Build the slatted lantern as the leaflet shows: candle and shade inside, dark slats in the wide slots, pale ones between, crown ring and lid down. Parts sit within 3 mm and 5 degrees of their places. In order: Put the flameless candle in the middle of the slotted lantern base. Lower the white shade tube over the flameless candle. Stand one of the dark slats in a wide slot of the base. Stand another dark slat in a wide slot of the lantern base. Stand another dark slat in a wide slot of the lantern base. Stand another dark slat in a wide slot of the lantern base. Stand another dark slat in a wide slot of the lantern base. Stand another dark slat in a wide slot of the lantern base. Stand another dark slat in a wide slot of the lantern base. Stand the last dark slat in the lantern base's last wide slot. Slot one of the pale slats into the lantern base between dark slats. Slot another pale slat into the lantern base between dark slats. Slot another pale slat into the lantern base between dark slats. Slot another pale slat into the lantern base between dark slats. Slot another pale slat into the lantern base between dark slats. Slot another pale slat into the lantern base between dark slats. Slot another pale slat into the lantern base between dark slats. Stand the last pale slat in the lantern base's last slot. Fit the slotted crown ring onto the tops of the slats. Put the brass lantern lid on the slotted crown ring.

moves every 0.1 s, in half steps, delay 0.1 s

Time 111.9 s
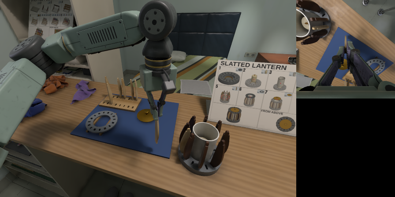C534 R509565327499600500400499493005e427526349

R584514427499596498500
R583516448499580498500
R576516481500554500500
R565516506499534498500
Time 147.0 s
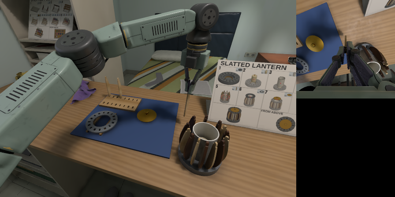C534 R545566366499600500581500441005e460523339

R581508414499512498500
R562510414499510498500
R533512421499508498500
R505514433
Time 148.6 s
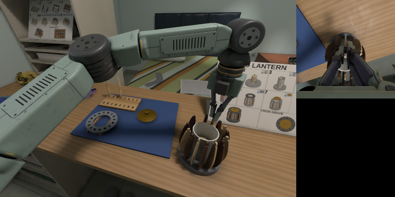C534 R555574340501600500576499435005e465524337

R499538503
hold
R499530503499500503500
hold
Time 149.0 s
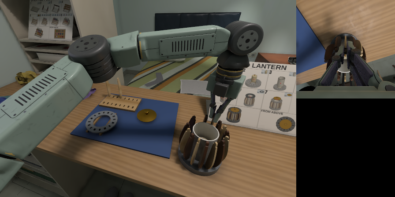C534 R555576340501600500576499435005e465525338

R500524500
R499510503
R499494503
R500486500
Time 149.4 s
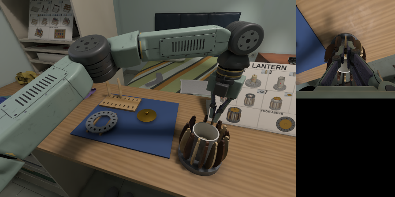C534 R555576340501600500576500435005e465525338

R501480497
R499486498
hold
hold
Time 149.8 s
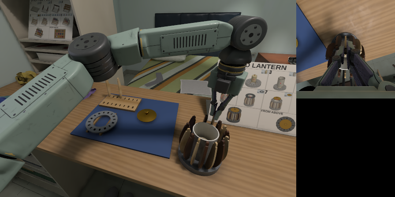C534 R555573340500600500576500435005e466523337

hold
R501508502
R502514503
R501518502
R500518500
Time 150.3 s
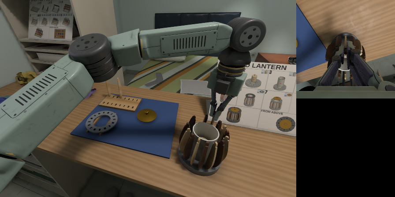C534 R555574341500600500576500435005e466524337

hold
R500504500
R500500500
hold
R500502500
R500512500
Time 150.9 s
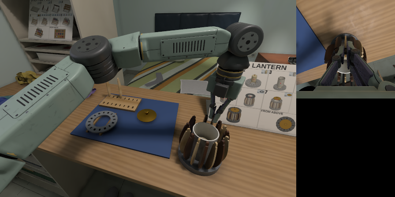C534 R555576341500600500576500435005e465525338

R500520500
R500516500
R500506500
hold
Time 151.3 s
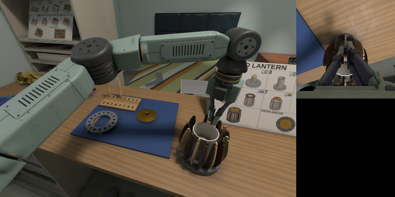C534 R555579341500600500576500435005e465526338

hold
R500500500500500500514
R500500500500500500503
hold
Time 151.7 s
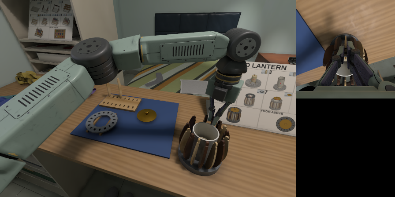C534 R555579341500600500576500435008e465526338

hold
hold
hold
R500480500
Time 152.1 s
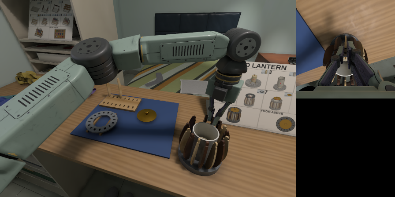C534 R555579341500600500576500435008e465526338

R498462501500500500504
R487454510
R472464522
R444470547
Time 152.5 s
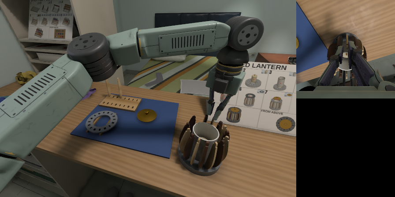C534 R553571343500600500576500435012e463523338

R421476566
R405484578500498500500
R397492585500496500500
R397496585498490501500
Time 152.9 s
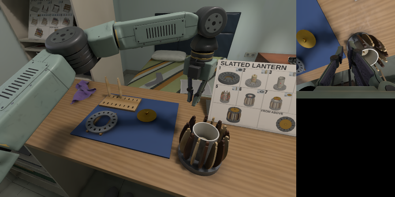C534 R536568356501600500577500436012e450521343

R397500585498484501500
R397500585501480502500
R394502587501478502500
R397502585498478501500
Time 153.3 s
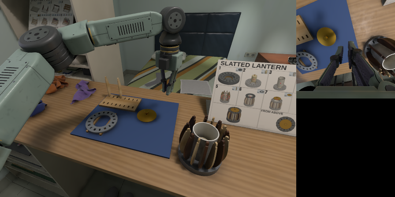C534 R515568374501600501584500445012e431520347

R397504585498478501500
R396504586501478502500
R397506585501478502500
R396506586500478500500
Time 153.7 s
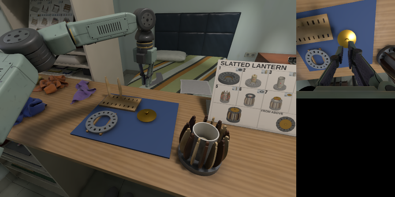C534 R493568392500600500591500459012e417521348

R397508585500480500500
R397510588501484502500
R404510584501492502500
R412510574
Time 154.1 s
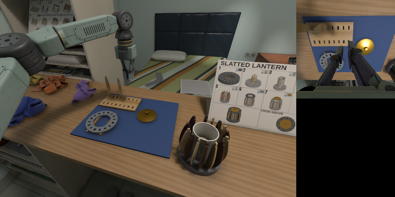C534 R471570411500600499596500472012e408524348

R421510566
R446510545
R469508529
R486506516503500501500
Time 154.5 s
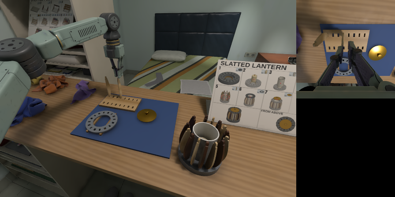C534 R456572423500600499596499472012e407527349

R496502505
hold
hold
hold
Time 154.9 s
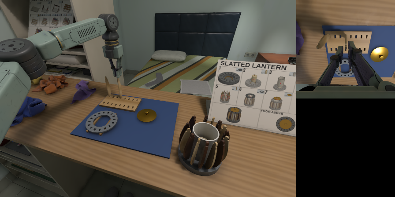C534 R455573424500600500596500472012e407527349

hold
R501516502
R503530501
R501532502
R500522500500500500488
